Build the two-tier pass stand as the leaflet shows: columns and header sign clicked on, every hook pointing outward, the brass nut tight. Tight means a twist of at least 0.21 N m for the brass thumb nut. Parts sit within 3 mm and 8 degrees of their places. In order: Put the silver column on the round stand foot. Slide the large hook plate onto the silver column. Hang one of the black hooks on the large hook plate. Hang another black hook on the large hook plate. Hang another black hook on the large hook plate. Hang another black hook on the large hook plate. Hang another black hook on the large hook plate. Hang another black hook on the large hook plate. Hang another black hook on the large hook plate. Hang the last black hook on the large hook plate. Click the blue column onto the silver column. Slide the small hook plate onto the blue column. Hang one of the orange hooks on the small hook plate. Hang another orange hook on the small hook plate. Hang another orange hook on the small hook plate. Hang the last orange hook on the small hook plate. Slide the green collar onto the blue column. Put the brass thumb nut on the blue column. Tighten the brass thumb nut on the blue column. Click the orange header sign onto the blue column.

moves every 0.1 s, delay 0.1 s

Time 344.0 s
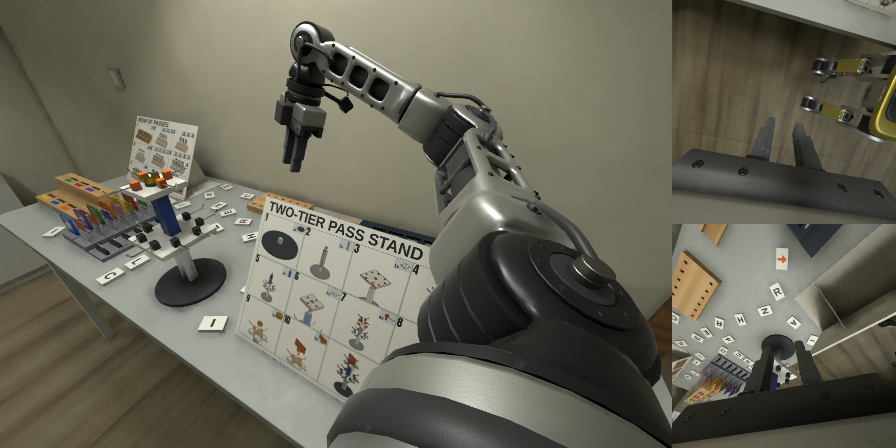C533 R476551385473596499556515418031e544527347 L418551240508598515588500452026e401506161 E442533

R546520525508464502500
R547523522509466503500
R548525519510467503500
R549525516510468503500
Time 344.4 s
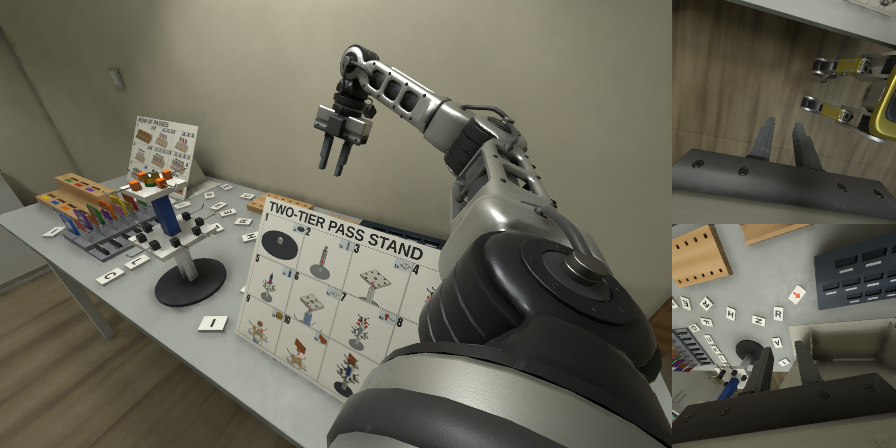C533 R496560397471596495588525460031e552531345 L418551240508598515588500452026e401506161 E442533

R550524514510469502500
R551524511511470502500
R552523508511470502500
R553522505511470501500
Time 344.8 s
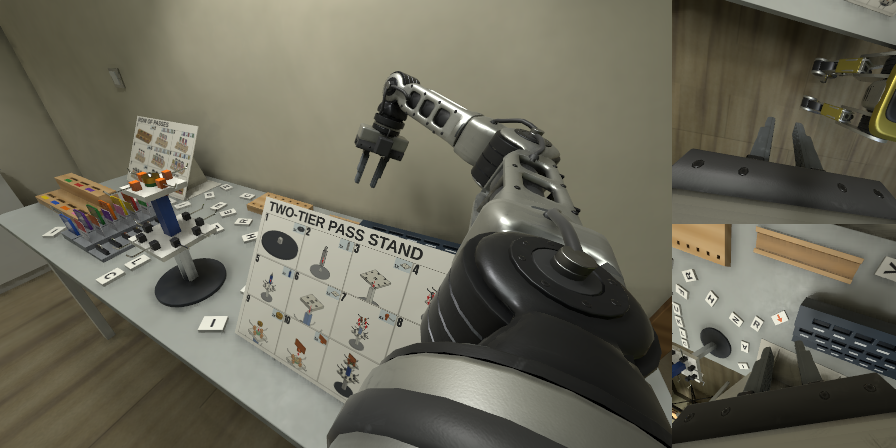C533 R517570403469595496595531508031e562534340 L418551240508598515588500452026e401506161 E442533

R553522504511471501500
R553523501511472500500e518508487 Le500500501
R553523498512473500500
R551525496511473499500
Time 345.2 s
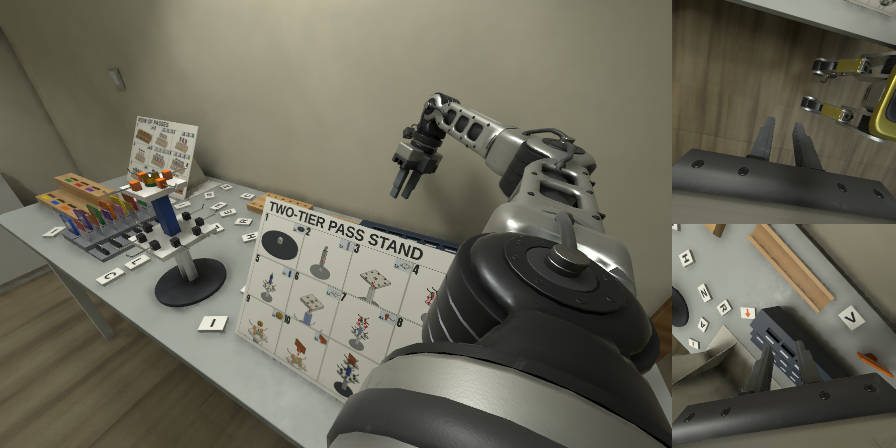C533 R541580405469595498581527551031e570536335 L418551240508598515588500452026e401506161 E442533

R551527494510474498500
R549529492510475498500
R548531490510476498500
R548531488509477497500e511511486
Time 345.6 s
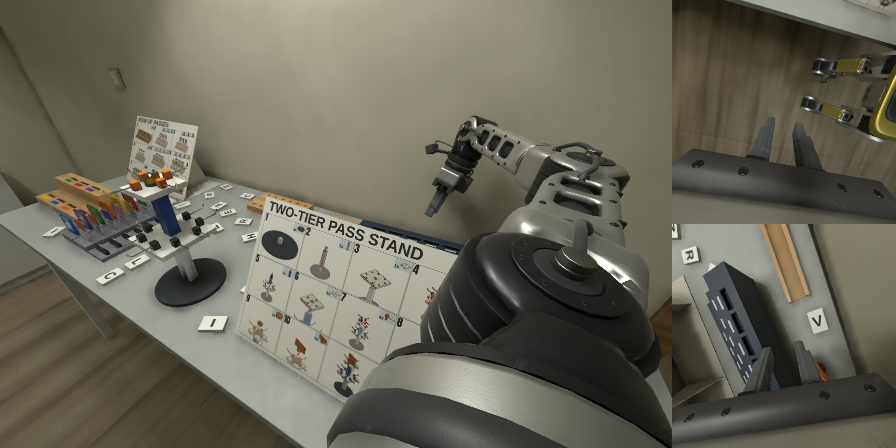C533 R563592402471596501555516582031e577538329 L418551240508598515588500452026e401506161 E442533

R545530487509478497500
R537530489507481497500
R527528491505486497500
R515521495503492498500
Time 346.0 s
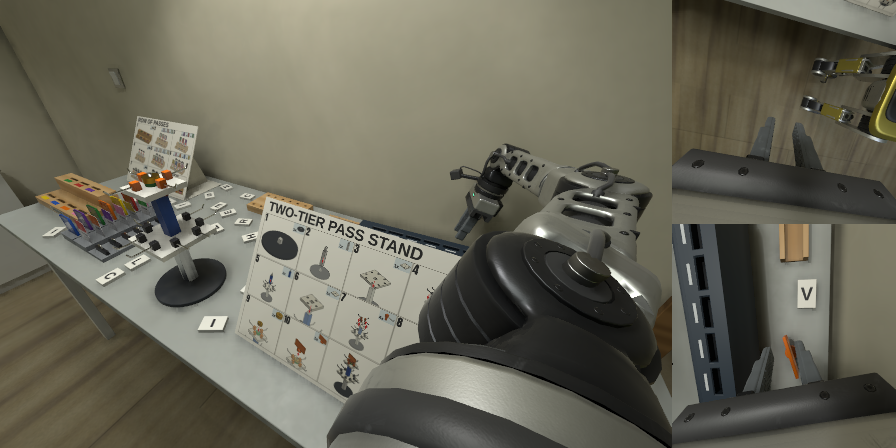C533 R582605397474596504527503596031e580543325 L418551240508598515588500452026e401506161 E442533

R506514498
hold
R500502501
R500500500
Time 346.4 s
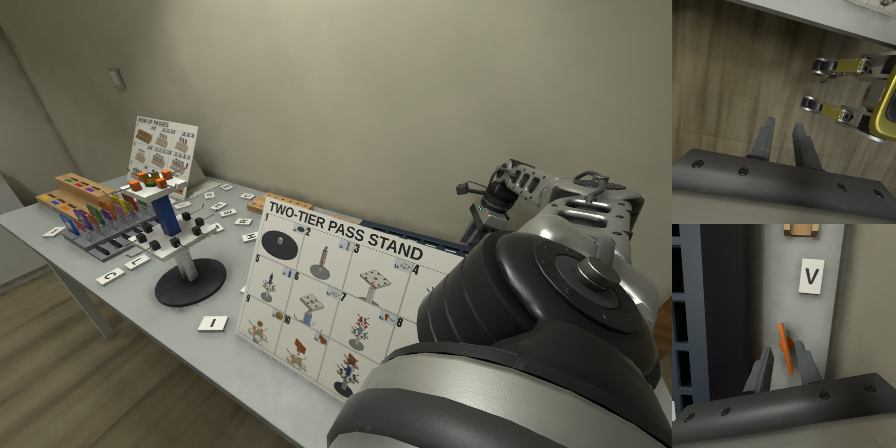C533 R586612396475597505520500598031e580545325 L418551240508598515588500452026e401506161 E442533

hold
hold
hold
R500504500
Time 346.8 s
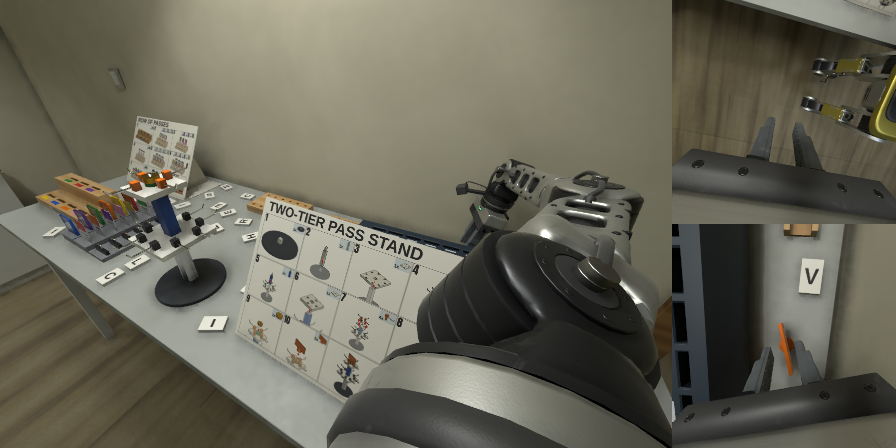C533 R586612396475597505521500598031e580545325 L418551240508598515588500452026e401506161 E442533

R500509500
R500514501
R500517501
R501515500
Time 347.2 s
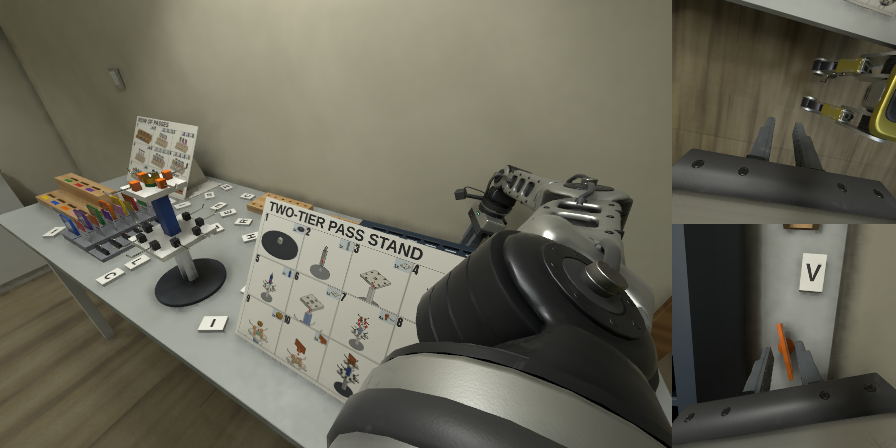C533 R586617396475597505521500598031e579546326 L418551240508598515588500452026e401506161 E442533

R501511500
hold
hold
R500500500
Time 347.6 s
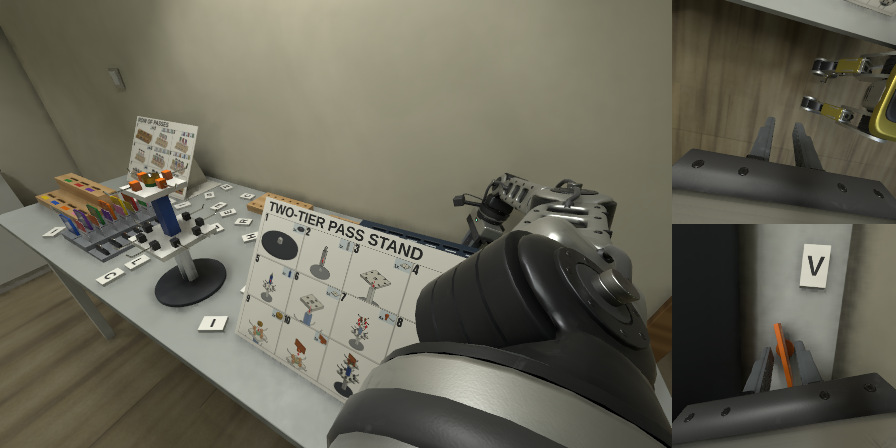C533 R586621396475597505521500598031e577549327 L418551240508598515588500452026e401506161 E442533

hold
R500501500500500500469
R500500500
hold
hold
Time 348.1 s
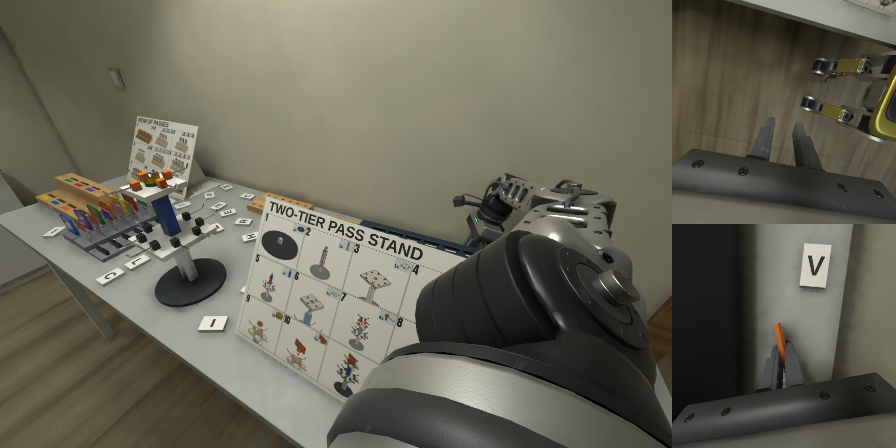C533 R586621396475597505521500598005e577549327 L418551240508598515588500452026e401506161 E442533

hold
hold
R500495500
R499488500
R493479503500500501500
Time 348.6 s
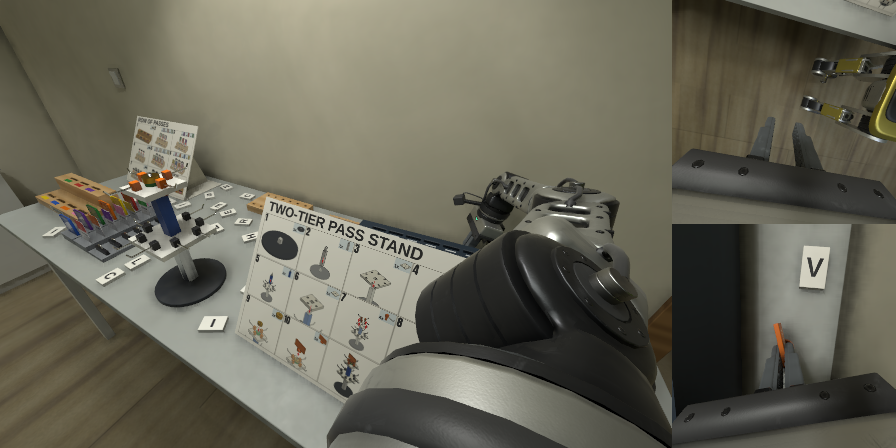C533 R586619396475597505521500598005e577548327 L418551240508598515588500452026e401506161 E442533

R486472507
R474470512500501501500
R463470517499501502500e493492508
R456470519499500503500
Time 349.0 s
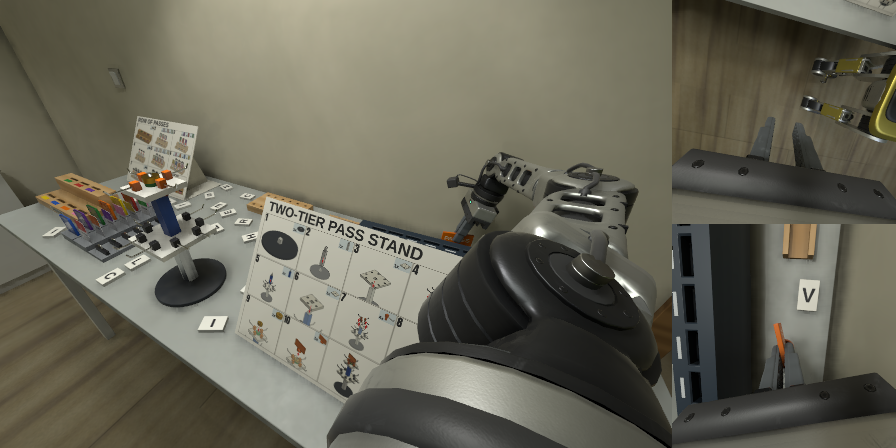C533 R578607400474596505521500598005e579543327 L418551240508598515588500452026e401506161 E442533

R454470519499500503500
R454470517499501502500
R454470515499501502500
R453471513
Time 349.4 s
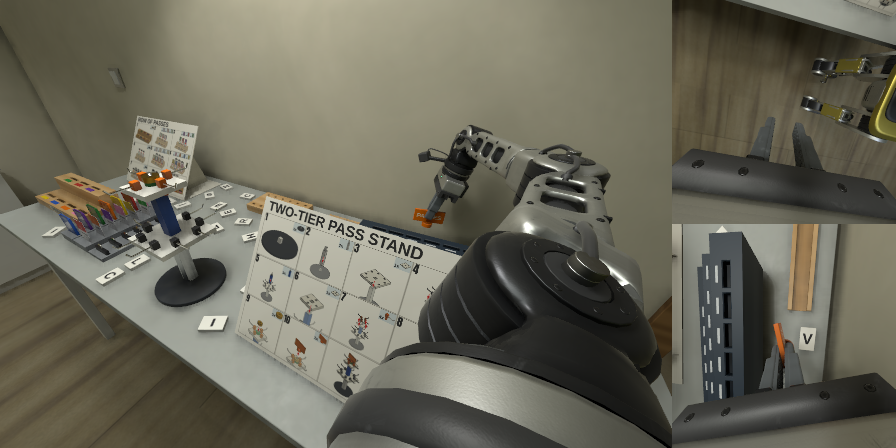C533 R558594408470595504522503597005e573539333 L418551240508598515588500452026e401506161 E442533

R452471512499500502500
R451472510
R450473508499501502500
R449474506
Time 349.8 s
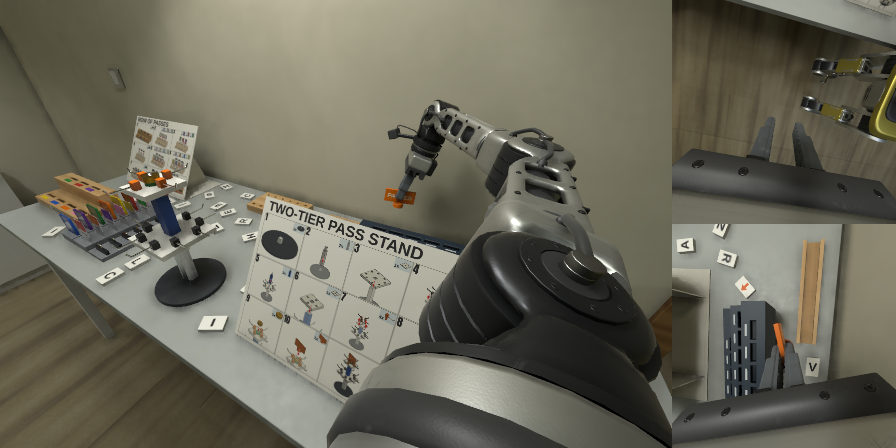C533 R537581412468595503522505597005e565536339 L418551240508599515588500452026e401506161 E442533

R449474504499501501500
R449474501
R449474499e476487509
R449474496499501501500
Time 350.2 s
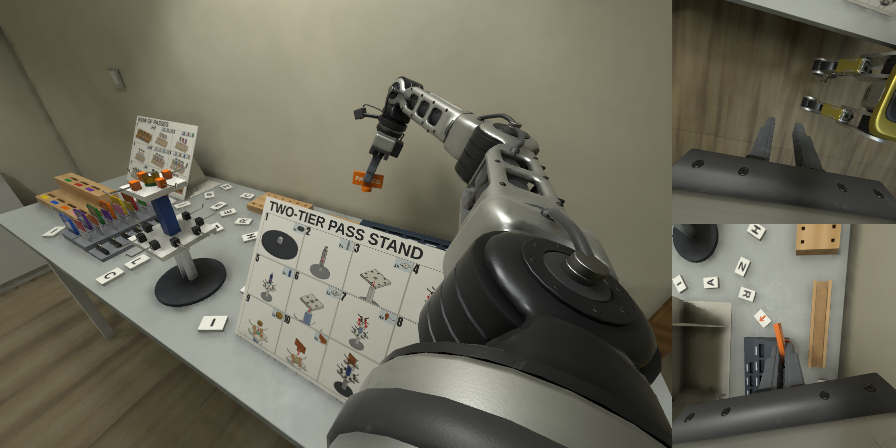C533 R514570413467594502524506597005e555532344 L418551240508599515588500452026e401506161 E442533

R450473494
R451474491499501500500
R451473489500501499500
R452472486500501499500
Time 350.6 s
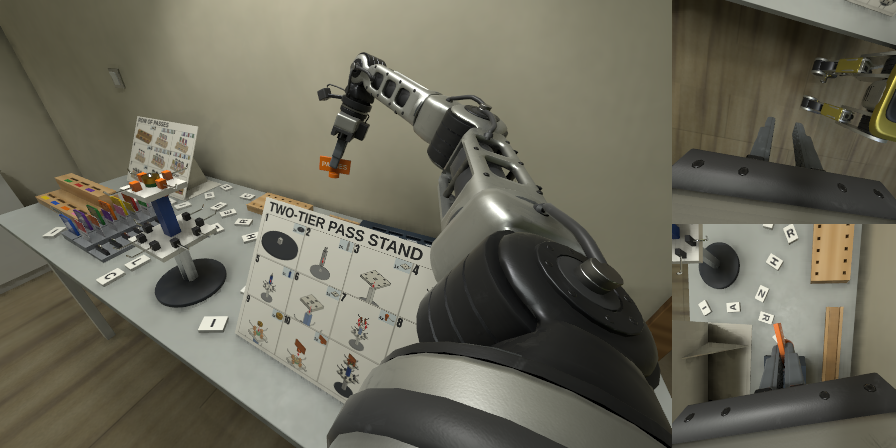C533 R493559410467594501525508596005e544527347 L418552240508599515588500452026e401506161 E442533

R453472484500501499500
R454473482500502499500
R455473479500502499500
R457473476501502498500e476482498
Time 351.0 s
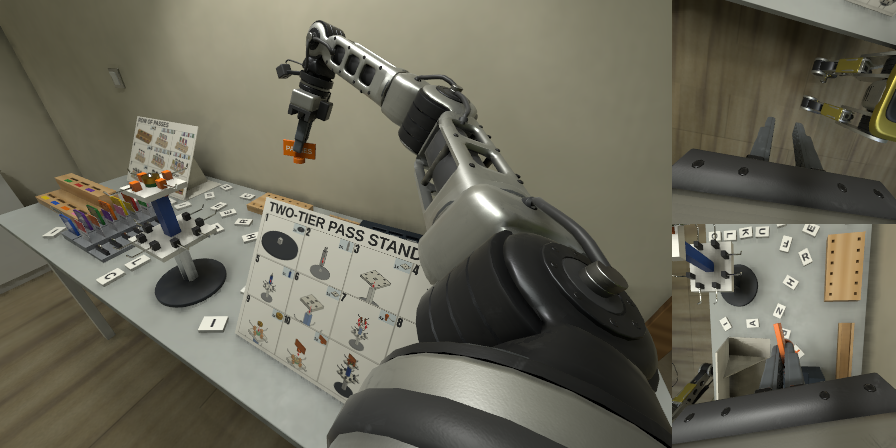C533 R472547403469595502528507596005e533521348 L418551240508599515588500452026e401506161 E442533

R457474474501502498500
R458478471502502498500
R459482468502502498500
R460486464502503498500
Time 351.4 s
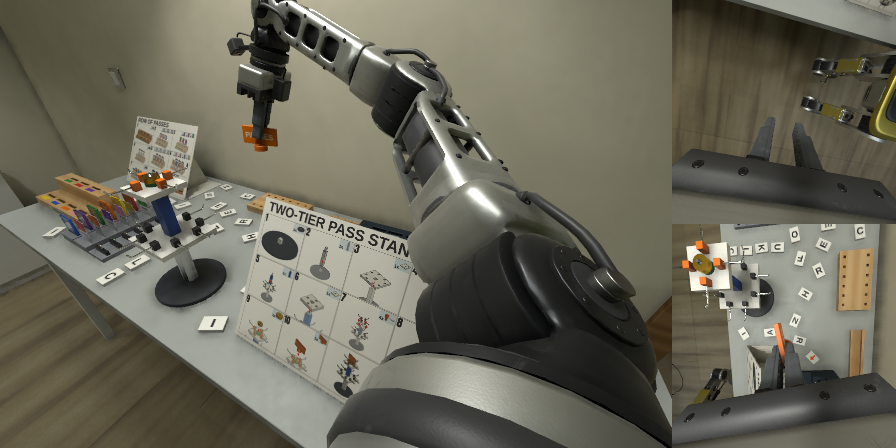C533 R454537390472596506531504595005e522514347 L418551240508599515588500452026e401506161 E442533

R461491462502504498500
R465495461503504497500
R469498463503503497500
R477499471502502498500
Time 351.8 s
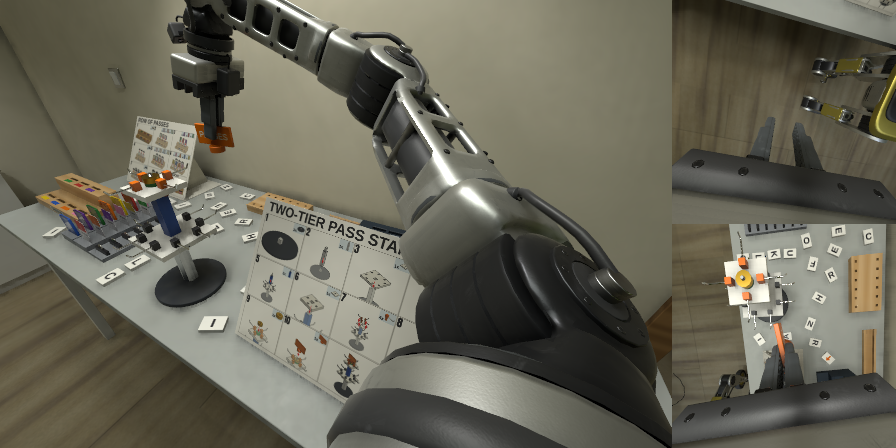C533 R438533374476597511536498593005e514510345 L418551240508599515588500452026e401506161 E442533

R486500481502502499500
R494500491
R498500497
hold
